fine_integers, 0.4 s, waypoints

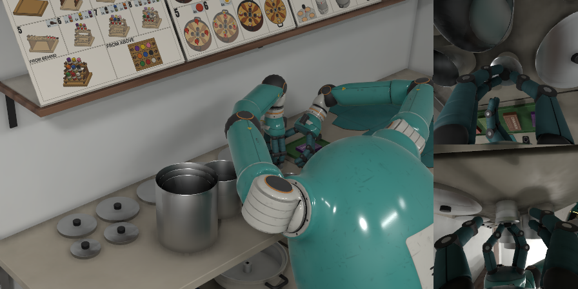R 482 -277 61, 0 77 -64, -100 0 0, 80, tips 0 -49 145, 12 48 147, -12 48 147. L 482 -207 72, -7 2 -100, 94 -34 -7, 11, tips 0 15 145, 12 -12 146, -12 -14 146. Base. Camera -751 1185 1110, 64 -60 -47, -68 -73 1
48186,-27661,6119,-17001,16988,7966,7970,0,-4864,14531,1151,4791,14684,-1152,4840,14695,48168,-20658,7174,-25268,-17621,681,1130,0,1529,14483,1151,-1226,14611,-1152,-1397,14616,0,0,0

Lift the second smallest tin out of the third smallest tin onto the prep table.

48256,-24370,3811,-16994,16995,7953,6370,0,-4329,14531,1151,4199,14685,-1151,4255,14695,48168,-20661,7183,-25271,-17622,682,0,0,455,14066,1151,-438,14325,-1152,-483,14284,0,-4,0
